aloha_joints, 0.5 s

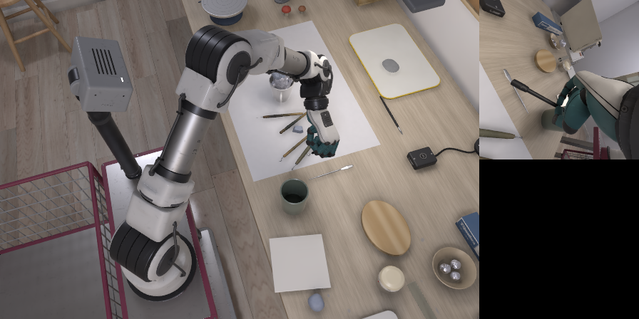R joints -41 44 -12 95 -27 76 106, 748 83 126, -40 -20 -89, 35 -93 5, 0, tips 18 35 106, 20 52 108, 6 44 64, -10 42 57. Camera 436 -449 1153, 9 49 -87, 96 -28 -6
[-0.722, 0.776, -0.217, 1.652, -0.476, 1.319, 1.849, 0.00, 0.018, 0.035, 0.106, 0.020, 0.052, 0.108, 0.006, 0.044, 0.064, -0.010, 0.042, 0.057]

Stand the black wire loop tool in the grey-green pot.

[-0.679, 0.729, -0.191, 1.684, -0.504, 1.564, 1.556, 0.00, 0.018, 0.038, 0.104, 0.020, 0.047, 0.105, 0.006, 0.044, 0.064, -0.010, 0.041, 0.058]
